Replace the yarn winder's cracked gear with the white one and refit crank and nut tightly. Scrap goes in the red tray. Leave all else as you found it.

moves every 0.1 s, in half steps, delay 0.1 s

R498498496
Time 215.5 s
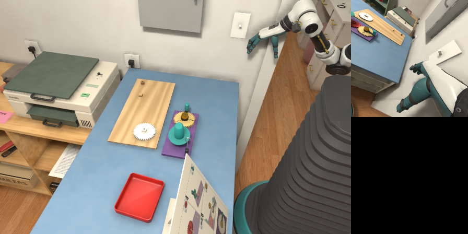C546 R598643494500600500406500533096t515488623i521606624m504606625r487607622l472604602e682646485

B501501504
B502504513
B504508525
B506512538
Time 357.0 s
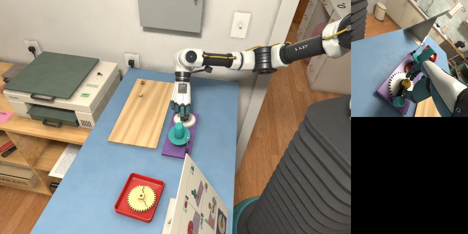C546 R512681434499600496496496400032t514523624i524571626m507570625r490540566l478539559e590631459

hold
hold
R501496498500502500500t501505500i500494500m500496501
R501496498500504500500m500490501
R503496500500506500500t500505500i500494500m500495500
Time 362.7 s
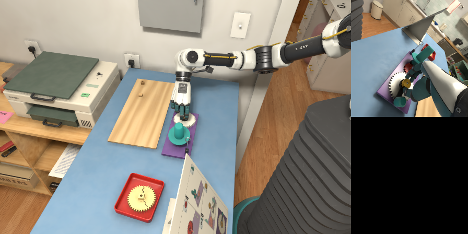C546 R513681435500600496492496400022t514529624i524566626m506564625r490540563l479539557e591630460

R503498500500578500500l500501498
R503498500500584500500t502510497m500496498r500500497l500500498
R504498498500584500500t502511497i499494498m500495498r500500497l500500498
R502498497499580502500t502512497i499493498m500494498l500501498
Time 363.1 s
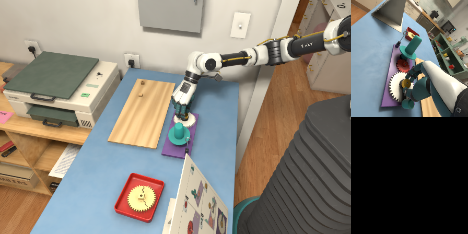C546 R513681435498600498440497420021t515529624i524566626m506564625r491540560l479540554e603628470

R502496497499570502500r499501497l500501498
R502496497499554502500l500501498
R501496496500528500500
R501496496500510500500
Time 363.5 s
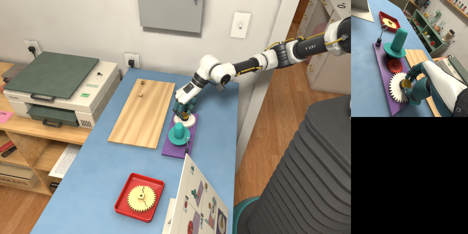C546 R513681435496600498412496453021t513529624i524566625m506564625r490541557l479541552e612631471

Rt504512497r500502499l500501499
hold
Rt505514496
R501496498500510500500t506524491i498489496m500489495r500500501l500500501
R501496498500520500500t507532487i497484495m499485493
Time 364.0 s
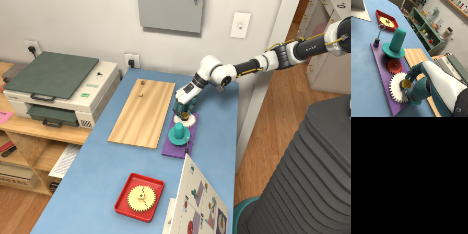C546 R513681435496600498411496454021t513529624i524565625m506564625r490543556l478542551e613632470

R501496498500526500500
R501496496500528500500t508532487i497483495m499484493r500501499
R500496497500530500500i498483494l501500499
R500496497500530500500
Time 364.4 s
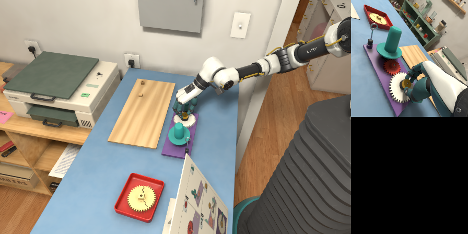C546 R513681435496600498406496466019t512530624i524565625m505563625r490542557l478542552e615635467

R500496497500530500500
R500496497503528500500
R500496497503528500500t511533486
R501496498500530500500
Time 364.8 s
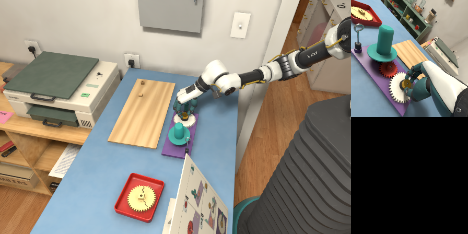C546 R513681435496600499401496488018t511530624i525564625m505563625r490543556l478542551e616641462

R501496498500530500500
R501496496500528500500
R501496496500520500500t513531486i495483494m501487494
Rt514530487
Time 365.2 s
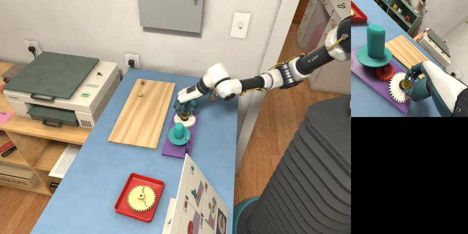C546 R513681435496600500400496507017t510531623i526564625m505561624r490543556l478542551e616646455

hold
Rt515530488i497483494m500488495
hold
Rt516529488i497484494
Rt516528489m499489495
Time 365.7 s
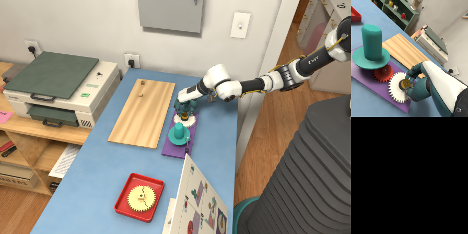C546 R513681435496600500401496511017t511531624i525565625m506562625r490543556l478542551e616646454

R500496493500506500500t516526490i496485495
R500496493500516500500
R500498493500526500500t515527489
R500498493500530500500
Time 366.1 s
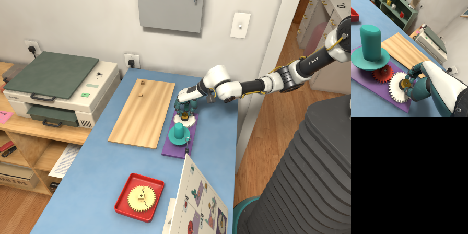C546 R513681435496600500401496516018t512530624i524565625m506561625r490543556l478542551e616647452

R500496493498530499500t516529488i497483494
R500496493498530499500
R499496492500528500500t516530487i497482493m500489495
hold
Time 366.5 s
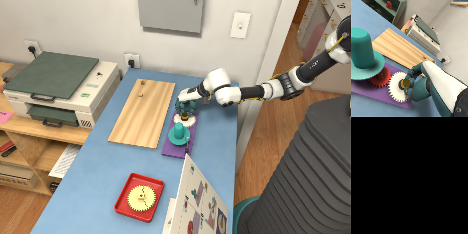C546 R514681435497600501406496535017t512531624i523566625m506560624r490543556l478542551e615651444

Rt516529488m500493497
hold
Rt517529487i498481494m500492497
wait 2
R495496489497488500500t511518494i498488496m500495498
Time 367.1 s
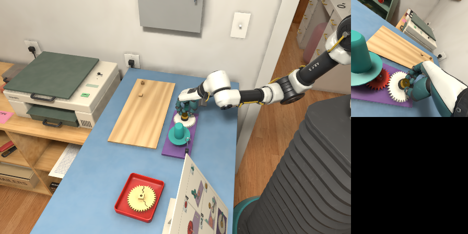C546 R514681435497600502409496541016t512532624i523566626m506559624r490543556l478542551e615652441

R495492489497472500500t502503499i499498499m500499499
R497486490497458500500t500498500i499502500m500502500
R497482490499450502500t499496500i500503500m500504500
R497490493499446502500t500492500i500506500m500509500r500499501l500499501
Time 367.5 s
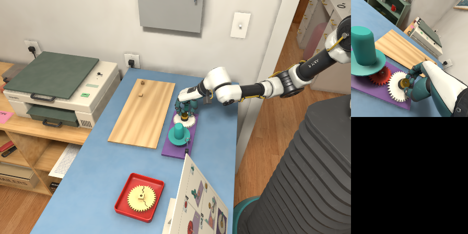C546 R513680435496600501403496522020t512529624i523568626m506561624r490543556l478542551e616649448

R500508497500448500500t502493500i501504500m500509500r500500503
R502512501500466500500t502495501i501500500r500499505l501498505
Rt502499501m500503501r500499503l500499504
Rr500498506l501498504
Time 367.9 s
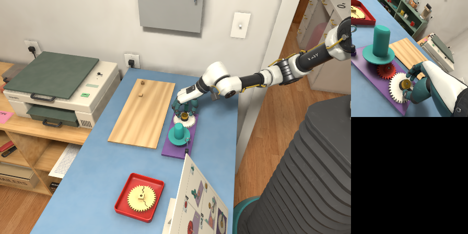C546 R513681434496600500400496495033t514523624i524572626m506570624r490543559l478541552e616643459

Rl500499505
Rr500499505
Rr500500502l500500502
Rr500500501l500500501
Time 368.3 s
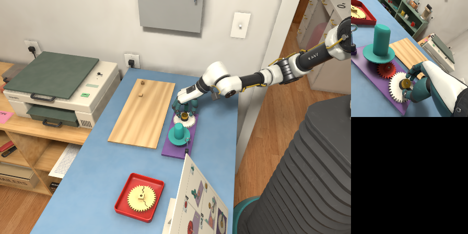C546 R513681434496600499400496494032t515523625i524570626m506570625r490540565l479539559e616642460

R500498497
hold
hold
R501498498
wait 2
R501498498500512500500t500506500i500494500m500490500
